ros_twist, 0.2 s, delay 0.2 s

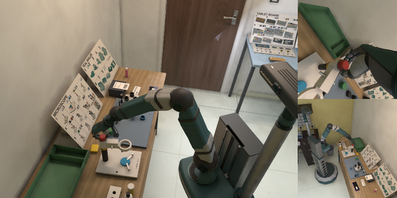R 468 -367 232, -18 -19 -97, 93 -36 -10, 28, tips 15 25 124, 24 70 125, 6 67 125. Base. Camera 571 571 1321, -27 -70 -66, -94 33 4

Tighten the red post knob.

twist: {linear: {x: -0.001, y: -0.002, z: 0.003}, angular: {x: 0.30, y: -0.15, z: -0.59}}
gripper: {position: 0.013}
thumb: {thumb_x: 0.000, thumb_y: 0.002, thumb_z: 0.005}
index: {index_x: 0.000, index_y: 0.000, index_z: 0.000}
middle: {middle_x: 0.000, middle_y: 0.000, middle_z: 0.000}
cmd_vel: {linear: {x: 0.000, y: 0.000}, angular: {z: 0.00}}
